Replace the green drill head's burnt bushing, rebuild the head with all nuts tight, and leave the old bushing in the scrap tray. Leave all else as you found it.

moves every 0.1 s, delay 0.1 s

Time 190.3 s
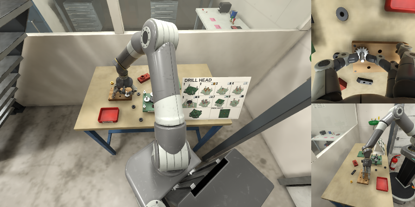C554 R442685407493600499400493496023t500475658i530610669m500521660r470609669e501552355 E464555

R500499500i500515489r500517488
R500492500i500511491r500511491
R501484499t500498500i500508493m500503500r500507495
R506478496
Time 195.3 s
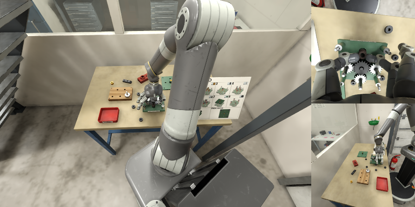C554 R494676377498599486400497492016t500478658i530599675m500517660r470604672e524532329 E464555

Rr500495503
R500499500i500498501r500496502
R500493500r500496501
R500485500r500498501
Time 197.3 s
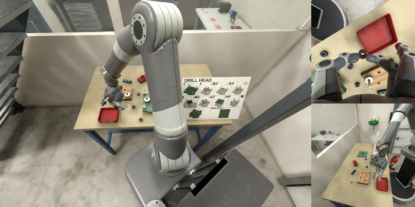C554 R426676367486599492416493554016t500478658i530595676m500517660r470595677e493537335 E464555

R468513496501509501500
R479510497501505501500
R491505499501502501500
R498502500501501501500
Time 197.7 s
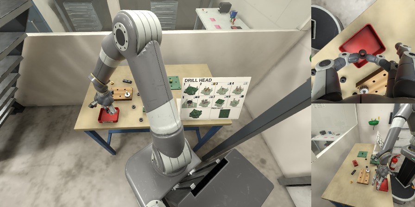C554 R415680365485599493422493562016t500478658i530595676m500517660r470595677e485540336 E464555

hold
hold
R500504500
R500510500
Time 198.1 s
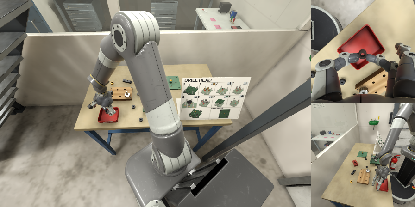C554 R415680365485599494422491562016t500478658i530595676m500517660r470595677e485541336 E464555

R500516500e497509510
R500520499
R500519499
R500516500
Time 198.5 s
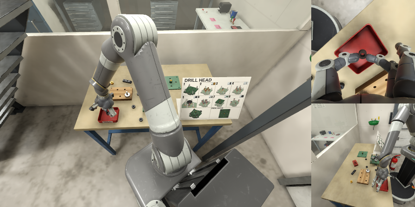C554 R415688365485599494422492562016t500478658i530595676m500517660r470595677e482545341 E464555

R500511500
R500507500t500506497m500491496
R501503500t500502499m500497499
Rt500499500m500501500
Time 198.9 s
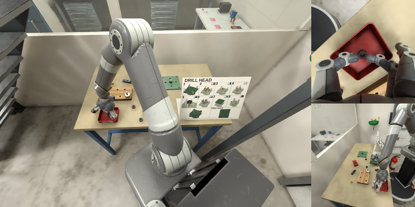C554 R415692365485599494422492562016t500478658i530595676m500517660r470595677e481547342 E464555

Rt500497500m500502500
Rt500496500m500504500
Rt500495500i500507497m500506500r500507496
Rt500498500i500516491r500517491
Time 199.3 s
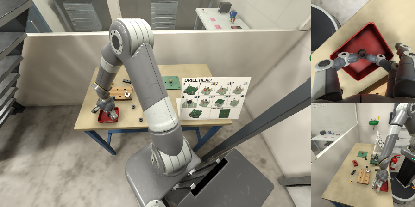C554 R415692365485599494422491562021t500475658i530595676m500520661r470595677e481547342 E464555

Ri500519489r500517490
R500499500i500516490r500516490
R500492500i500514489r500512491
R500484502t500497500i500510492m500503500r500512491
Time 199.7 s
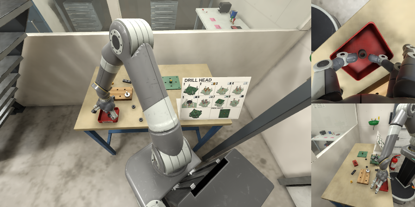C554 R415692365485599494422492562026t500474658i530615665m500524661r470614666e482546342 E464555

R499480509i500508494r500508493
R497481518499499500500r500505495
R495487533499498499500
R495494546499498499500
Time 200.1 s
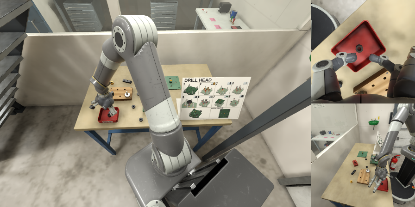C554 R414684371485599494421492561031t500472658i530624658m500526661r470623658e484545342 E464555

R494499553499498499500i500502498r500501499
R493502555500497500500
R493502556500497500500
R493502556500498499500
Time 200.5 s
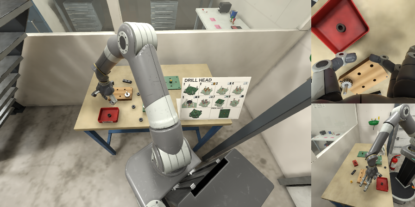C554 R411683394486599492419493558032t500471658i530623659m500526661r470624657e483557354 E464555

R493502555500498499500
R493502554501497500500
R493501552501497500500
R493501549501498500500
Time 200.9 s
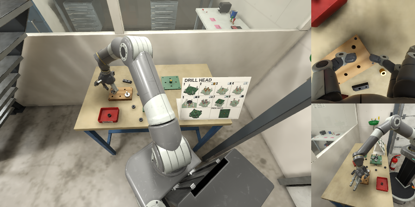C554 R408684421488599490416495554032t500471658i530623659m500526661r470624657e477573363 E464555

R494502542501499500500
R495503534500499500500
R496502530501498500500
R497504525
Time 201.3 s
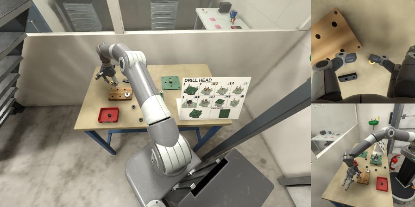C554 R406685436489599489415496552032t500471658i530623659m500526661r470624657e471592368 E464555

R497506518
R498506511500500500500
hold
hold
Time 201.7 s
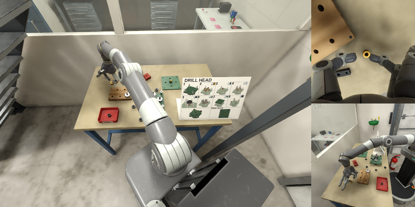C554 R405687442489599489414496552032t500471658i530623659m500526661r470624657e467604368 E464555

hold
hold
R498504503500509500500
R497507505500517500500
